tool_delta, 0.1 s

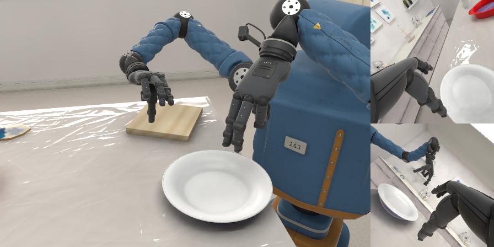R -69 355 705, 19 68 -71, 39 -72 -58, 96, tips 17 -13 122, 29 106 123, 6 107 125, -13 40 67. L 118 299 514, 0 100 0, 57 0 82, 96, tips 17 13 122, 29 -106 123, 6 -107 125, -13 -40 67. Camera 499, 0 49 87, 100 0 0

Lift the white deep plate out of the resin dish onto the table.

R516489502503510498500t500500500i500500500m500500500r500500500 L500500500t500500500r500500500
